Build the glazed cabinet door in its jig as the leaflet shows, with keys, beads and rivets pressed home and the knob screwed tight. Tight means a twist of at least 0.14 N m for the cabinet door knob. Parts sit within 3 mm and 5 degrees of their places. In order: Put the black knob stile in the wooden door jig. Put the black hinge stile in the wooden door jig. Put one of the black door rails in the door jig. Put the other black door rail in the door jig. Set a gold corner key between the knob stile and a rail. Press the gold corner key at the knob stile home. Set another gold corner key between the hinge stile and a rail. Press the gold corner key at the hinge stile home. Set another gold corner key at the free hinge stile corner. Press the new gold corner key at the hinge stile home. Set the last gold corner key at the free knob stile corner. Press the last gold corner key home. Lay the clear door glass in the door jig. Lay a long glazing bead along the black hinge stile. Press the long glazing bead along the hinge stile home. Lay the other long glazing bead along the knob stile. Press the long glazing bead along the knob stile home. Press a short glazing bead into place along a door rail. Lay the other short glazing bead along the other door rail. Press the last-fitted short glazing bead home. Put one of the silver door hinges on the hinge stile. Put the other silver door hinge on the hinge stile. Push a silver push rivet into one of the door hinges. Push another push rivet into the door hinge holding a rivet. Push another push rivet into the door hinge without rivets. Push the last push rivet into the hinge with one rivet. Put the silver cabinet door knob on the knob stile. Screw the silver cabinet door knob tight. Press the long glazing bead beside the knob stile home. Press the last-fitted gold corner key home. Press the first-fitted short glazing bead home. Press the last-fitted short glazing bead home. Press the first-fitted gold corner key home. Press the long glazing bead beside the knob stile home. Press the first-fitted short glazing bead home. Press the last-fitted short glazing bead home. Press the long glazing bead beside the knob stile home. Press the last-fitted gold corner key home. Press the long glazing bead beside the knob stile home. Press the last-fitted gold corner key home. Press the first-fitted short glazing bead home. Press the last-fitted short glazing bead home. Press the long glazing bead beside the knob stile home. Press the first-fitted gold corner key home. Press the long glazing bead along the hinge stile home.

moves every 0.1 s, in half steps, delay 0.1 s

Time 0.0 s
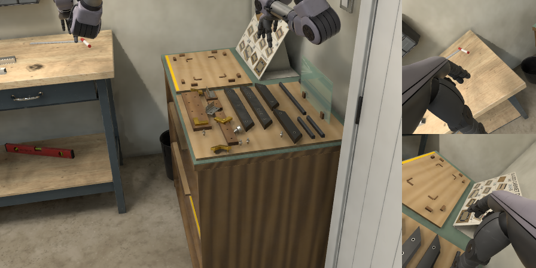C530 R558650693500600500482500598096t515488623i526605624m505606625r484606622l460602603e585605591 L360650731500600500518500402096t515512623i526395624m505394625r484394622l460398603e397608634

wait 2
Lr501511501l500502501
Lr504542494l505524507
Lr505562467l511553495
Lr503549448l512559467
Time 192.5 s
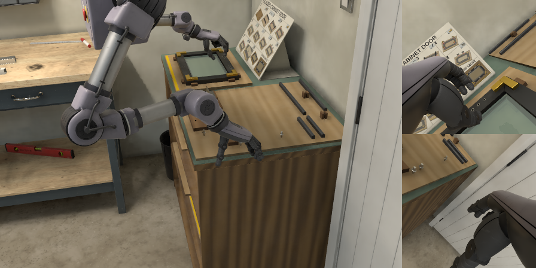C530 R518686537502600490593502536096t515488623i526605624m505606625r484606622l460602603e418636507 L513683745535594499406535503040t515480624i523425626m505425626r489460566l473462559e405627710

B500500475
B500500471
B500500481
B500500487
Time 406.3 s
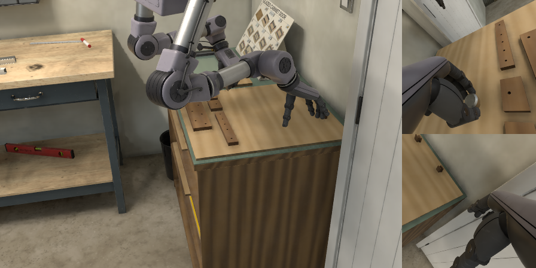C530 R569666560504600491586502551096t515488623i526605624m505606625r484606622l460602603e476616512 L519687673500600500438500579022t515474624i522437625m505438625r488458556l472460551e442634648

B502501507
hold
hold
hold
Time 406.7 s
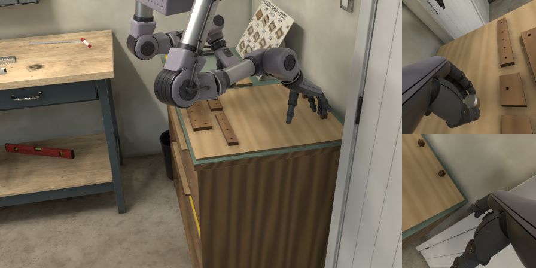C530 R571666563504600491584502554096t515488623i526605624m505606625r484606622l460602603e479616513 L518687675500600500436500577022t514474624i522438625m505438626r488457556l472460550e441634647

hold
hold
L493498511500486500500
L488494521500472500500
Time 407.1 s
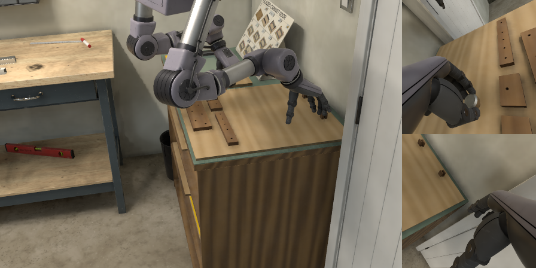C530 R571666563504600491584502554096t515488623i526605624m505606625r484606622l460602603e479616513 L518687675500600500436500577022t514474624i522438625m505438626r488457556l472460550e441634647

L483492528500464500500
L483492530500462500500
L484494532500462500500
L482494532500460500500t501490498
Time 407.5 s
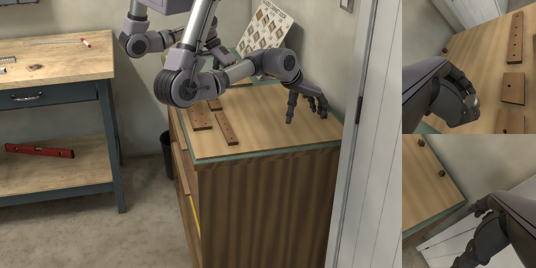C530 R571666563504600491584502554096t515488623i526605624m505606625r484606622l460602603e479616513 L515686680499600500421500561022t514474624i522438625m505438626r488457556l472460550e433632651

L482492532502460498500
L481492530502460498500
L482494532500460500500t502490498
L483494530500462500500t502488497i499508497m500505498
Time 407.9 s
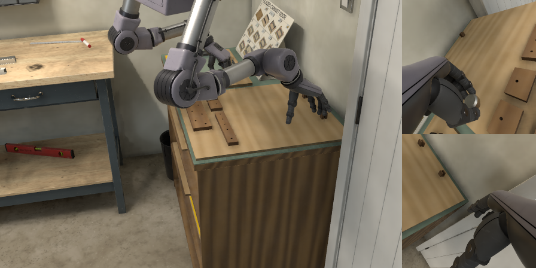C530 R571666563504600491584502554096t515488623i526605624m505606625r484606622l460602603e479616513 L511684686500600500407500536022t514474624i522438625m505438626r488457556l472460550e423629653

L483494530502462500500t501490498i499507498m500504498
L483494530502462500500t501489497m500504498
L484494532500460500500t501489498
L484494532500460500500t501490498
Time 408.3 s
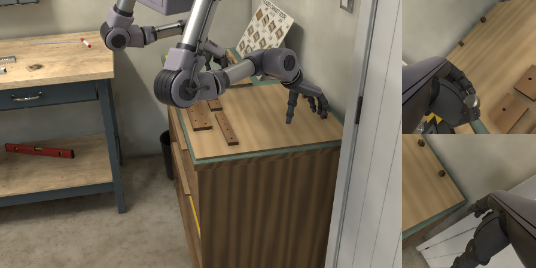C530 R571666563504600491584502554096t515488623i526605624m505606625r484606622l460602603e479616513 L508683693500600500400500509022t515474624i522438625m505438625r488457556l472460550e416626654

L481494530502460500500t501489497i499508497
L483494530502462500500t501487497m500505498
L483496530500462500500t501486496i499509497
L482496532500460500500
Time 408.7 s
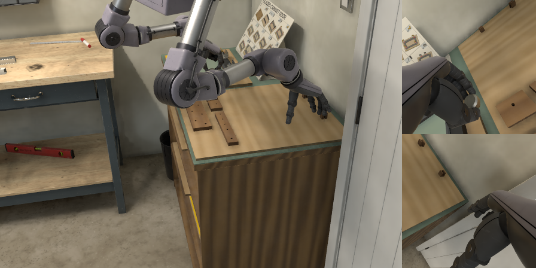C530 R571666563504600491584502554096t515488623i526605624m505606625r484606622l460602603e479616513 L504681699500600500402500480021t514474624i522438625m505438625r488457556l472460550e412624653

L481496530502460500500t502486497
L483496530502460502500
L483498530500462502500
L484498532500460500500
